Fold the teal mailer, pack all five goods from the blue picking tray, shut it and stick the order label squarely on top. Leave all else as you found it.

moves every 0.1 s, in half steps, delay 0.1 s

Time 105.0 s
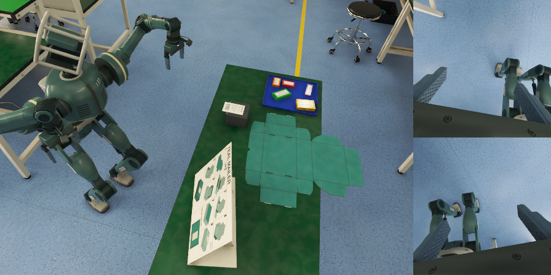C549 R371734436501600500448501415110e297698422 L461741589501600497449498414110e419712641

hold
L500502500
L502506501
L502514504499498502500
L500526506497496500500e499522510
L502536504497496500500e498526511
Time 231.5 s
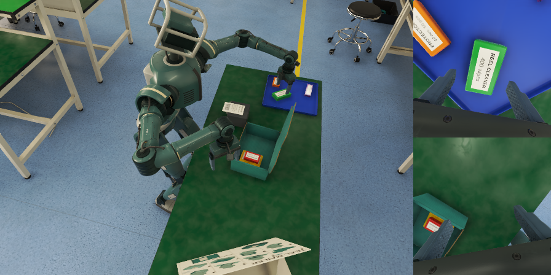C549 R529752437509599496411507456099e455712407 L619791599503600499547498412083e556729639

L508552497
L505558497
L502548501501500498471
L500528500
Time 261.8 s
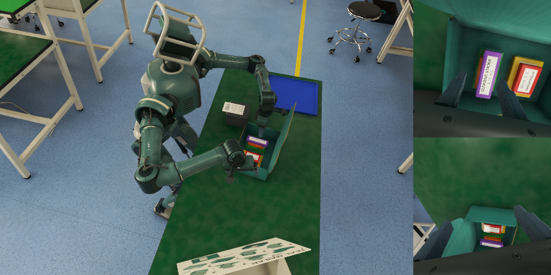C549 R549752423534592519407529524099e458716392 L576778504511599491462496407056e570730582

R559498480541582477500e480508499 L599452585470518455536
R558500479542580478500e483504498 L601450584471518454500
R558500479542580478500 L600450583472518455500
R557504480540578479500 L593454579473518458500
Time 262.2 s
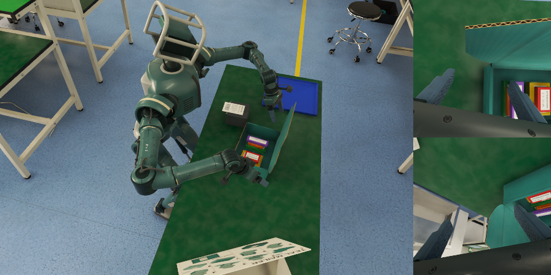C549 R561752417560578518446523581099e455718391 L598768522540586467448492415092e562728611

R558510481538572480500 L584460574474518459500
R559520487529552485500e536522502 L571486540481512470500e464502545
R559532493516530490500 L561518500490506484500e500508500
R541528495507514495500 L540524484e514516480
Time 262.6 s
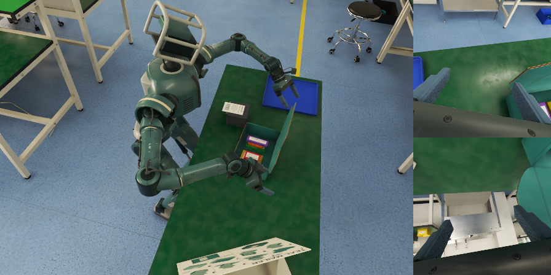C549 R572755413575566503495501600099e459722392 L618761536556564447436494424101e550729629

Le508510488
R499500502
hold
hold
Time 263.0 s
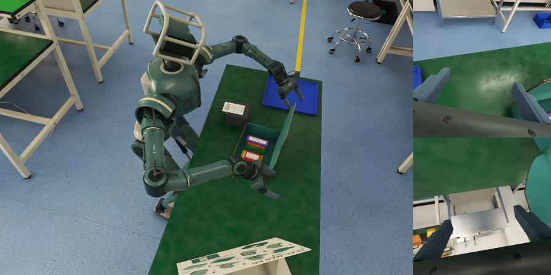C549 R577759412576564500501498600099e464723392 L623764535557562446435495425101e552731626

hold
hold
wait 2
R505500507 L497498495
R510500513 L496498486498500499500
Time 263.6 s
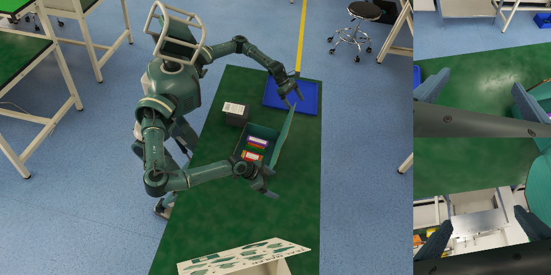C549 R577759412576565500501498600099e464723392 L623764534557562446435494424101e552731626

R510500516498502499500 L497496482
R507498516 L495496485498500499500
R487496518498500493500 L478494495498500493500
R469494524496498486500 L461494503496500489500
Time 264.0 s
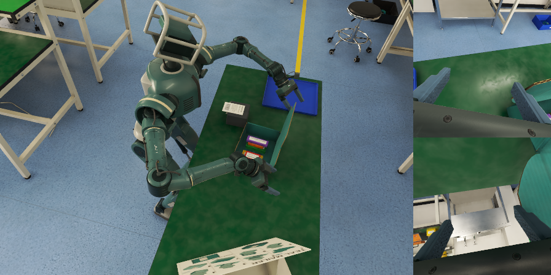C549 R578759415577564499502499600099e466723392 L622763531558561446435495424100e553731625

R461494530495496488500 L446496498495504488500
R466496537497492492500 L443500490495508490500
R477498549500484494500 L446502477498516496500
R486500556501474498497 L453504465500526500496
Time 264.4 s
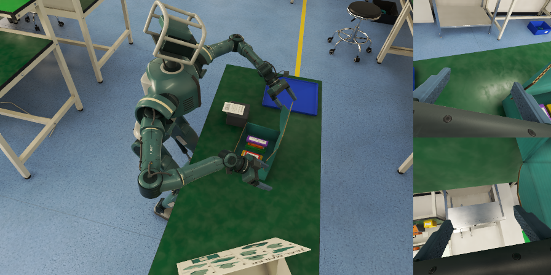C549 R570758421582557500498502600098e459724392 L611762532561554442432498427100e547732631

R503500558502458504500 L464504456502540504500
R517496557500446506492 L475496449503554505490
R525494553500442503500 L483494446502558504500
R527494552502442501491 L484494444499558502491
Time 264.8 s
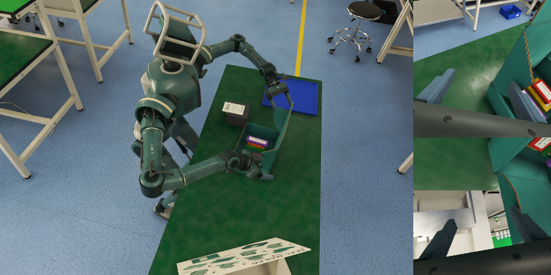C549 R573757433576559527466501594086e460723392 L604762522537557426412496453087e549731629

R524496552502442501500 L485496447499558502500
R523498554503440503487 L485498450499560502487e540516442
R520498554503440500500 L484500452499560502500e539514436
R518498550504442498483 L481500455497558500483
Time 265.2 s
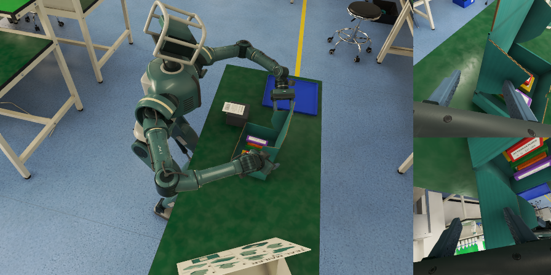C549 R579757444556560558429499570064e473726394 L601762512501556417400495495065e557734619

R515498544504448498500 L480500459497552500500
R511496539501456498483 L483500462499544502483
R510494532500472500500 L487496465500530500500
R511492528500488500482 L492494472500514500483
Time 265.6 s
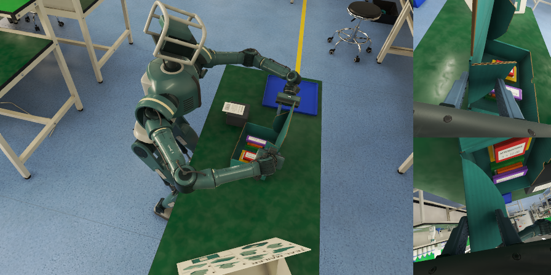C549 R583756454532558575408499540039e489730400 L597762503470555422405494532039e564737603

R512494523498494499500 L497496476
R513496519498498499490 L498496477501500498482
R515498513500500500487 L503498481501500498500
R516500506500500500490 L507498485500500500483
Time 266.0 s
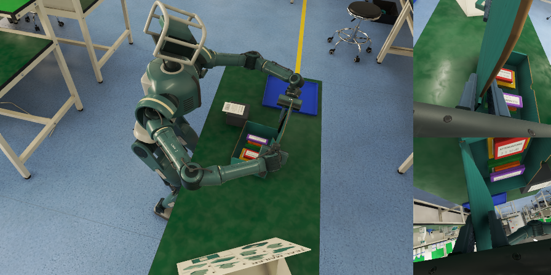C549 R586755459528558576407499536017e494730404 L597761498467555423407494536014e566736596

R510502503498500499493
R505502504498502499494 L502500494
hold
hold
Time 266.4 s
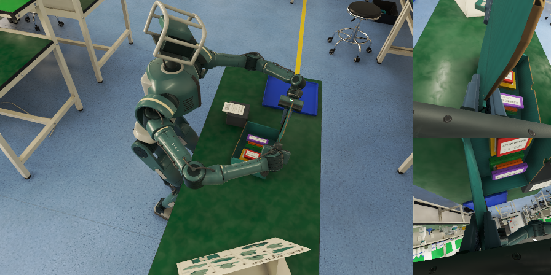C549 R588755459528558577406499535008e496730405 L598761497466555424407494537010e567736594

R496502505497502495500 L496500499498496493500
R492502506495502488500 L490500499495496488500
R488502508493502486500 L486500501495496485500
R486502507493502486500 L486500501495496485500
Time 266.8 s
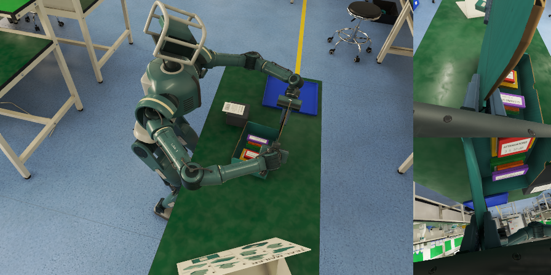C549 R586755459531558575407505535008e494730404 L597761498469555422407500537010e566737596

R486506507495502485500 L486502501495498485500
R488506505495502485500 L486504501495498485500
R489504506495502488500 L486504504495498485500e491500526
R486504507495502488500 L486504504495498485500e489500528
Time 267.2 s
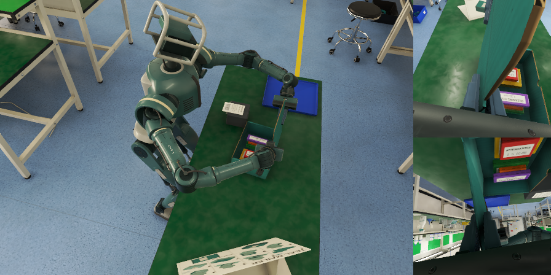C549 R583755460537557573408516535008e489731401 L594761499475555420408512537010e564738602

R486506507495502485500 L485504503495498485500e490502523
R488506505495502485500 L486504501496498486500e490500523
R492504503 L492504501497496492500
L496502499
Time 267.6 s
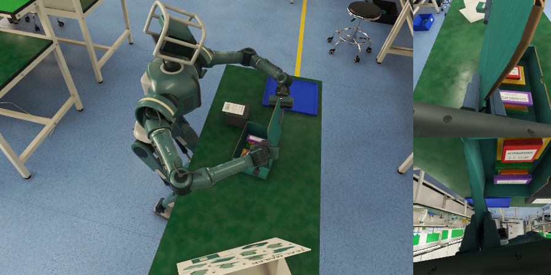C549 R580755461543556571410527534008e485732399 L592762499481554418409522536010e562738607

hold
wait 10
L500502497498498499514
L500502497498498499508
hold
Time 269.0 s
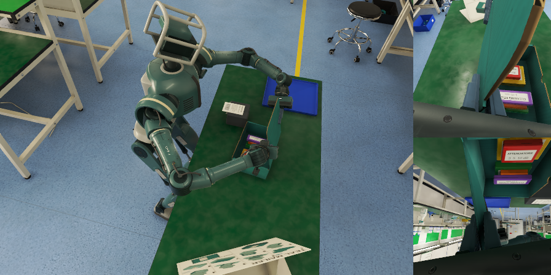C549 R580755461543556571410527533008e484732399 L592762499481554418410523536011e562738608

hold
L501502511501498498522
L503500537
L512496566
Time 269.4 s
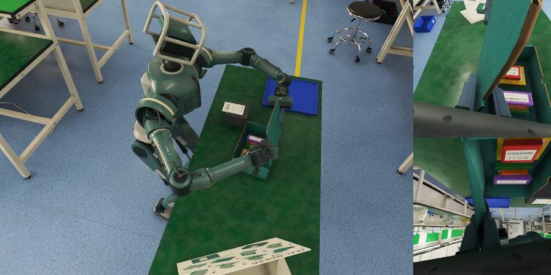C549 R580755461543556571410527534008e484732399 L591762500481553418409523536023e562738608

L525488590
L537472592504498501500
L543454576514494499500
L540434542525490498504e514446493
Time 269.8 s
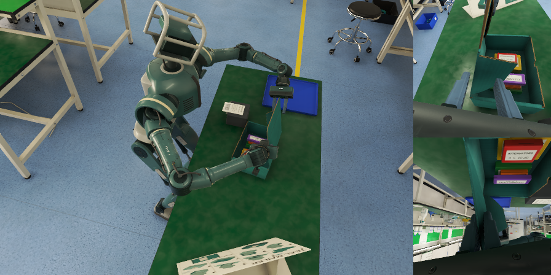C549 R580755462543556571410527534008e484732399 L596759517483555418409523535040e557737618

L533418502537484500500e535430456
L523410470544482498503e547420427
L515410449548482496500e544408403
L502430433546486495500
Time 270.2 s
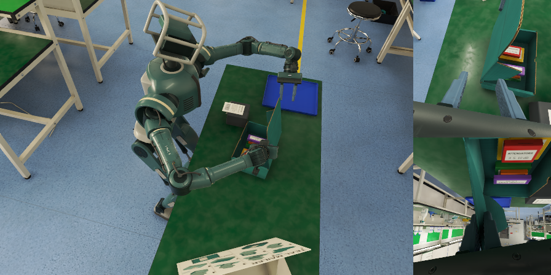C549 R580755462543556571410527534008e484731399 L604742521491574433406515530046e563723610

L485466413541494493500
L470492400536500492503
L463500399536500492500
L463498399536502492500e486448369
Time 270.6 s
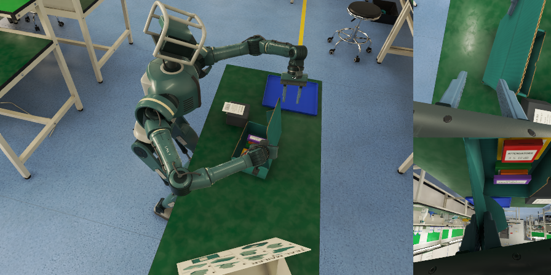C549 R580755462543556571410527534008e484732398 L601732505498591459405510529049e569707585

L463498399533502492500
L462500406531502492503
L461502416528502492500
L460504436522500493500
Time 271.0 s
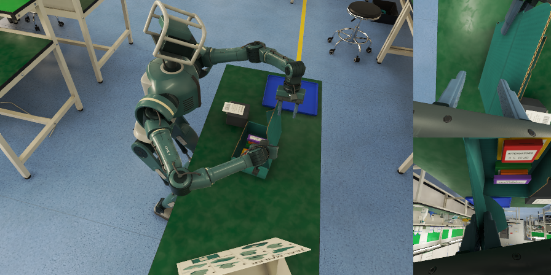C549 R580755462543556571410527534008e484731399 L593731484503599484406508532052e563698554

L458510472512500495500
L460514500502500494500
L463516513497500492500e520498544
L463522513495500490505
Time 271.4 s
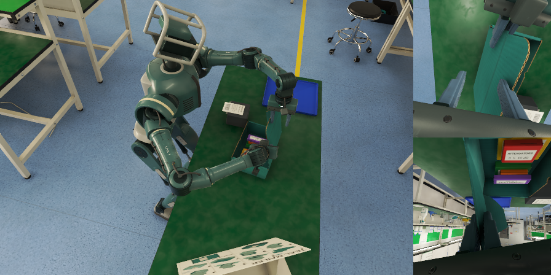C549 R580755462543556571410527534008e484732398 L584732477508600495406509533052e559696544

L465530513495502490500
L471538509495502490500
L477546509495500488500
L485548505495500488500
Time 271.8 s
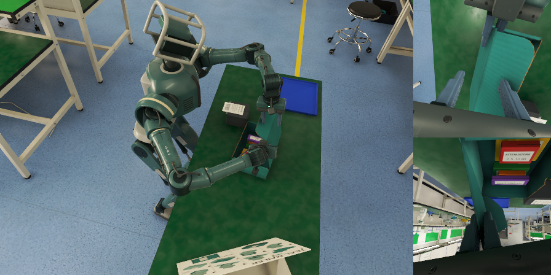C549 R579756462543556571410527533008e484732398 L577737479517598491407519533056e563697553

L495548503495500488500
L499538502495500490503
L500524500498502496503
R510498495503504503500 L503502500502502501495
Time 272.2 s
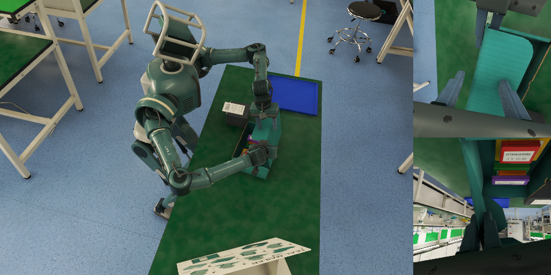C549 R579756462543556571410527533008e484732398 L576745480526596487410529531059e565700557

R516498493505504510500 L511476496503500505500
R519498493507502516500 L519458493503500508500
R519498493507502519500 L523458488503500508500
R521500494507502519500 L530464486503500508500
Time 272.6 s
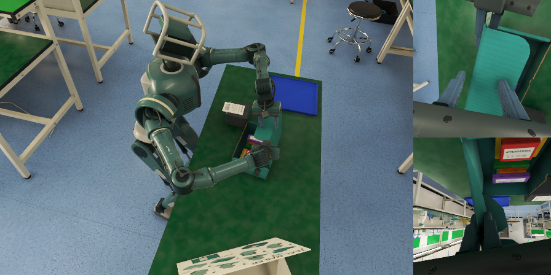C549 R582755461539556573408520534008e487731400 L578741479524596488409526532053e564699555

R521500494506502518500 L540468484502500507500
R517500496504502517500 L546472484500500506500
L547474482502500504500
R502502501500502503510 L536478486502500504500
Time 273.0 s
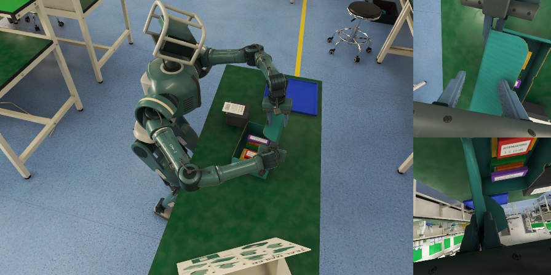C549 R586755460532558575407506535008e493731403 L585733476518598490408521532054e561697548

L515488492
hold
L503500500
R495498490500500500517
